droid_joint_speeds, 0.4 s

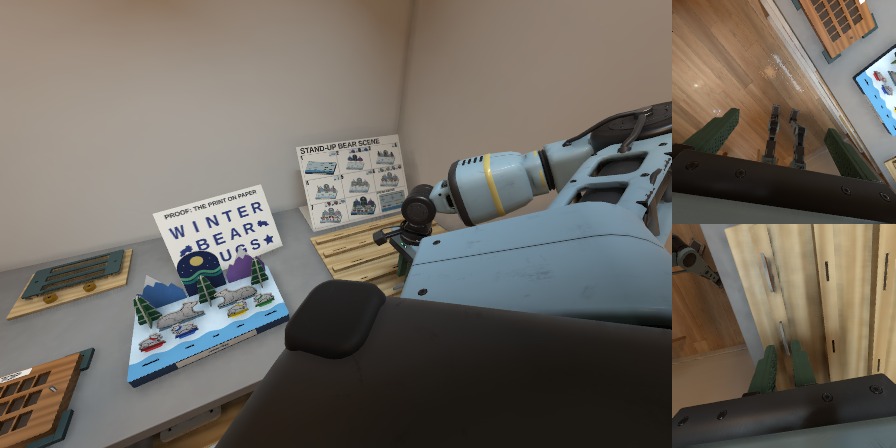R joints 76 125 -88 124 92 -57 -52, 168 -577 64, 1 0 -100, 78 -63 1, 19. L joints 119 25 -70 87 -82 115 -115, 493 125 331, 0 0 -100, 0 -100 0, 110. Torso joints 464. Base. Head -63 34. Camera 116 -79 540, 37 -74 -56, -89 -45 0

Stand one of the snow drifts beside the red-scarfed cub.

[-0.03, -0.10, -0.11, -0.05, -0.10, 0.13, 0.08, 0.82, 0.00, 0.00, 0.00, 0.01, 0.00, 0.00, 0.00, 0.00, 0.000, 0.000, 0.000, 0.000, 0.00, 0.00]
